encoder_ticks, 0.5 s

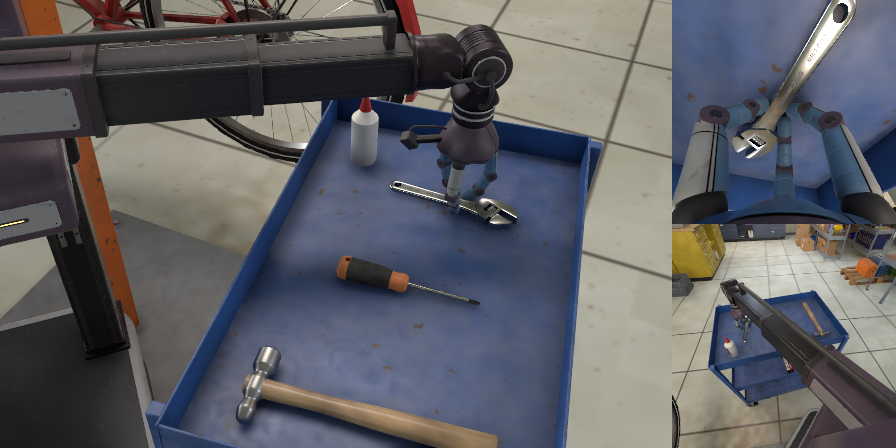R joints -79 179 179 -1 -89 -57, 232 784 819, -1 1 -100, -71 70 1, 18, tips 0 -28 147, 9 6 147, -10 7 147. Torso joints 584. Camera 1003 281 1591, -68 26 -68, 35 94 1
1152,179,179,2037,1031,1404,18,0,-28,147,9,6,147,-10,7,147,584

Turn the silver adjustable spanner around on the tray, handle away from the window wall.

1153,180,180,2035,1028,1405,0,0,-17,142,-7,-4,137,6,-4,137,583
